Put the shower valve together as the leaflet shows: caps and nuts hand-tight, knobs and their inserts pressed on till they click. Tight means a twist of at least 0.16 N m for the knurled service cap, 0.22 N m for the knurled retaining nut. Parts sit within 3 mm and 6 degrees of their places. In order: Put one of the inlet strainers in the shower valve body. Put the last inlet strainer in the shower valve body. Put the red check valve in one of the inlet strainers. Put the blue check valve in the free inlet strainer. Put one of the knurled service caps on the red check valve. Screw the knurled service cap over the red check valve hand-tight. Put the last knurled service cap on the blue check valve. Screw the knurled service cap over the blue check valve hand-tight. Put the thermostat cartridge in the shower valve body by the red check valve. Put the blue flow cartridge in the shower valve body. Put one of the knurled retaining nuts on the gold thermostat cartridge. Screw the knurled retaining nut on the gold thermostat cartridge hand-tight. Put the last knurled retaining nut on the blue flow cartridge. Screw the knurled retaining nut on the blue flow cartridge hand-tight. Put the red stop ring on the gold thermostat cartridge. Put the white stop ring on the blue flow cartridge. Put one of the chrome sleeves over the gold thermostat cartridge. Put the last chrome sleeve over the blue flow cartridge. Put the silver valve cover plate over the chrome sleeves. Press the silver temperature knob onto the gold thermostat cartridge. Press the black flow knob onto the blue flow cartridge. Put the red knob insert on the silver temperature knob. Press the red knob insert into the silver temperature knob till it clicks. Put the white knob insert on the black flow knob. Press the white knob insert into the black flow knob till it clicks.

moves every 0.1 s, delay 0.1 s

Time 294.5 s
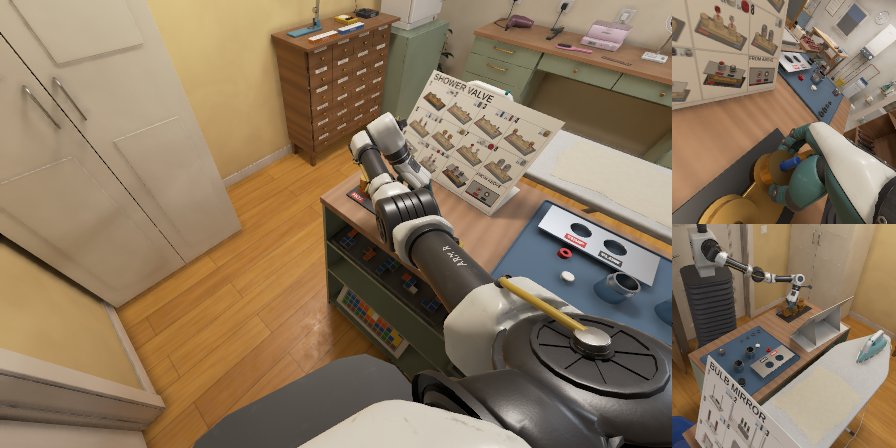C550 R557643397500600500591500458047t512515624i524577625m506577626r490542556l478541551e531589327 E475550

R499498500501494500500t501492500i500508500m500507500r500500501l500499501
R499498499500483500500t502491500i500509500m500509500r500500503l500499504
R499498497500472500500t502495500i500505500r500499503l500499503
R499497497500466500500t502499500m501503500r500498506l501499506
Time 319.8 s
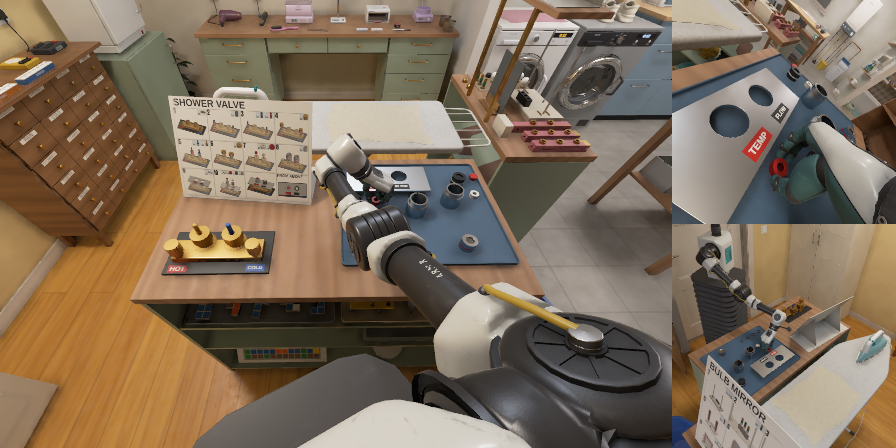C550 R533653403500600499599500511021t516529624i524565625m507564626r490540563l479540557e519594321 E475550

R500492498i499494498r500500497
R500481498r500500497l500500498
R500466498t500514496m500492497r500500497l500500498
R499454498l500500498
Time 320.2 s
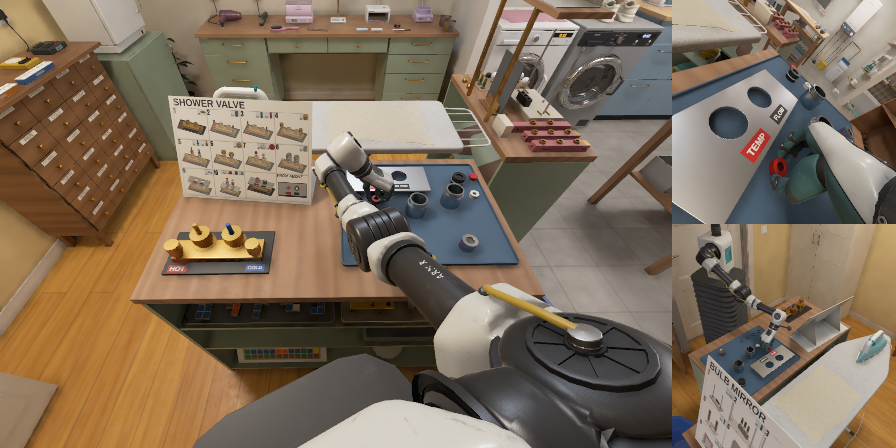C550 R533649403500600499599500511021t516529624i524565625m506564625r490540560l479540555e520595320 E475550

R499447498r500501497l500501498
R499445498t500515496i499493499m500491497l500501498
R500452499t500517495i499492498m500490496
R500463499500500500500r500501499l500501499
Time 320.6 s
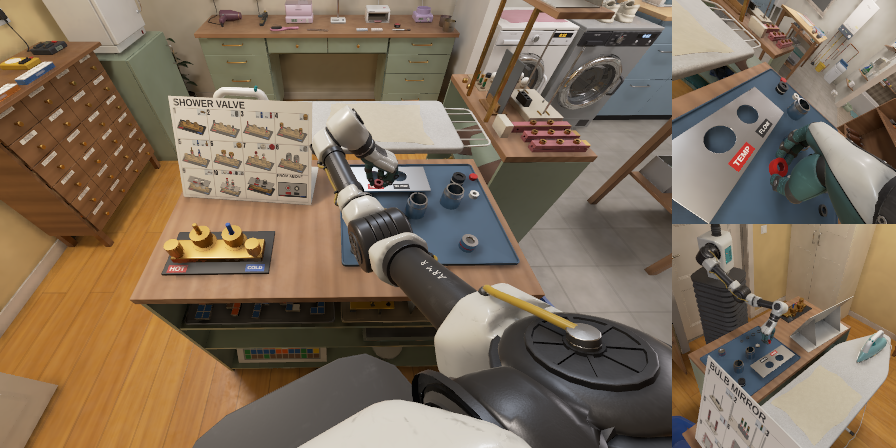C550 R533629403500600500599500511020t516529624i524565625m506563626r490541557l479541552e520593321 E475550

R500478499l500501499
R500489498r499501499
hold
hold
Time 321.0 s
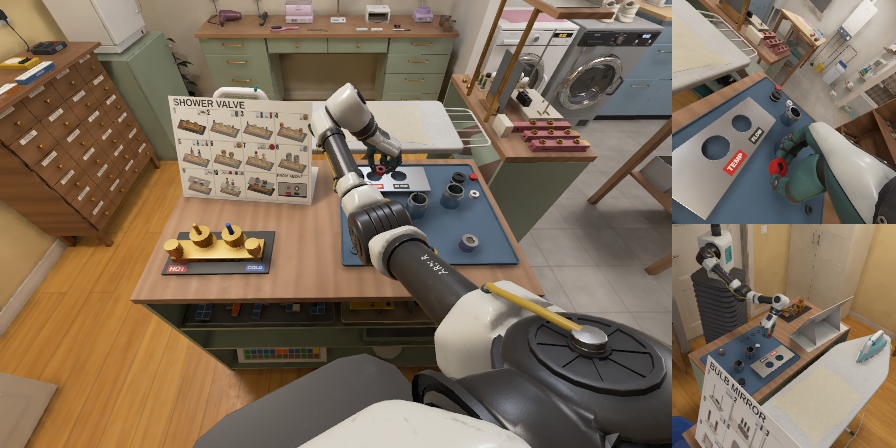C550 R533622403500600500599500511020t516529624i524565625m507563625r490542556l478542551e520592322 E475550

Rr500502499
hold
B499500506
B498501517
B496502529
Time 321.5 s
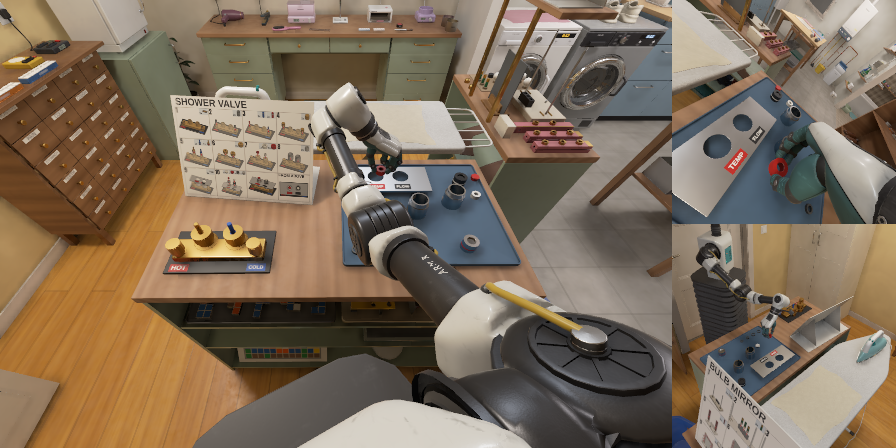C550 R533622403500600500599500511020t516529624i524565625m507563625r490543555l478542551e520592322 E475550

B494502541
B493502552
B492503560
B490503567
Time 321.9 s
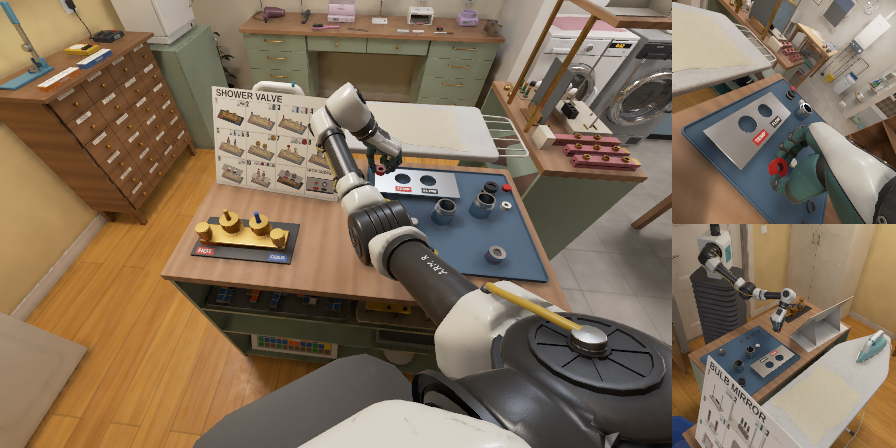C550 R533622403500600500599500511020t516529624i524565625m507563625r490543555l478542551e520592322 E475550

B489503572
B489504576
B489504578
B489503577
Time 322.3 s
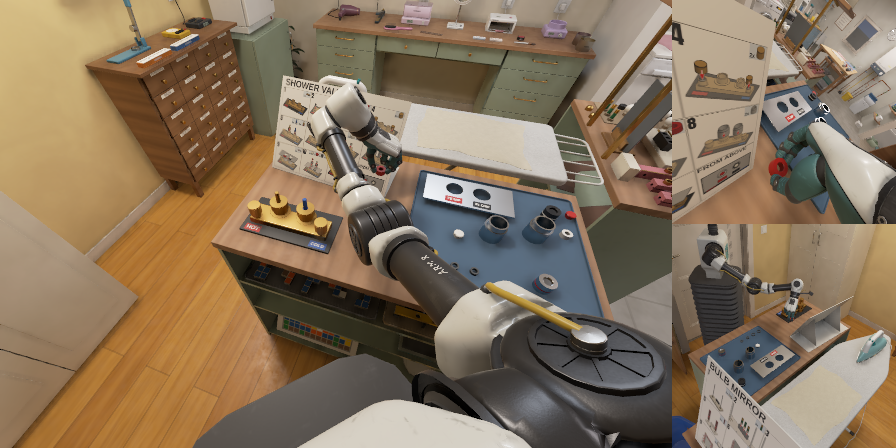C550 R533622403500600500599500511020t516529624i524565625m507563625r490543555l478542551e520592322 E475550

B490503574
B491503570
B491503563
B492503555
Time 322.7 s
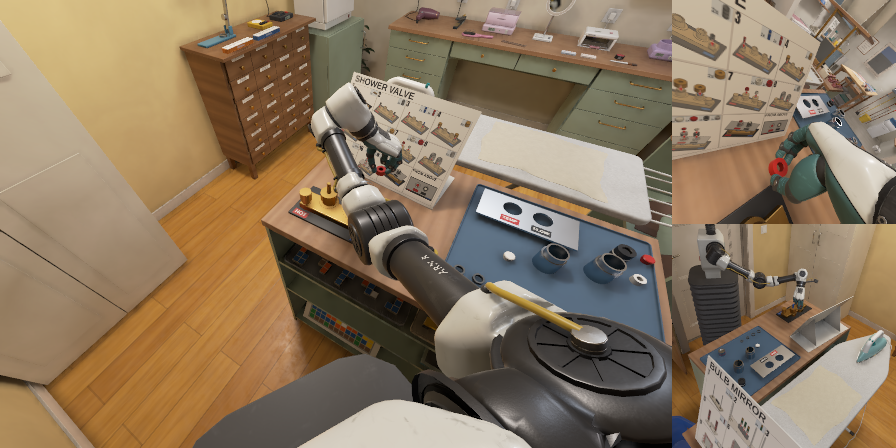C550 R533622403500600500599500511020t516529624i524565625m507563625r490543555l478542551e520592322 E475550

B494503546
B495502534
B497501523
R500498499 B499500511
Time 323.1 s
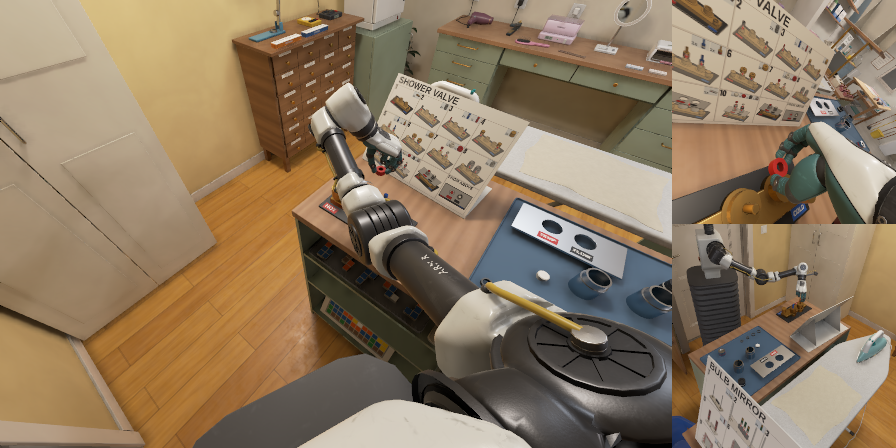C550 R533622403500600500599500511020t516529624i524565625m507563625r490543555l478542551e520592323 E475550

hold
hold
hold
hold
